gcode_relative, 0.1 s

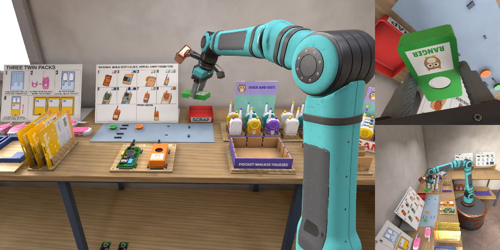R 172 727 178, -15 31 -94, -89 -45 0, 57. Base. Camera -413 -143 523, 47 77 -43, 85 -53 -2

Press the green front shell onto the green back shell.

G91 G1 X-20.2 Y-8.9 Z0.2 A-0.2 B-0.1 C-4.2 S48.4
